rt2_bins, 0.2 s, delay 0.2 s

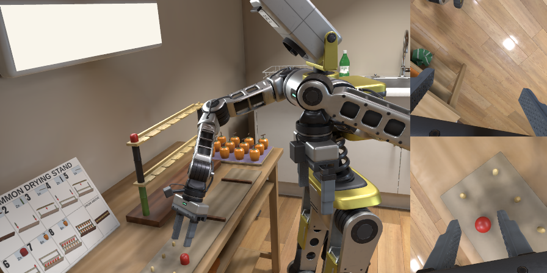R 506 104 873, 37 27 -89, 58 -81 0, 48. L 220 400 1131, 0 0 -100, 0 100 0, 110. Base. Camera 477 1035 1489, -7 -95 -31, -99 10 -9

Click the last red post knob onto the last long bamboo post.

0 128 128 112 128 128 128 145 128 128 128 128 128 128 0 128 128 128
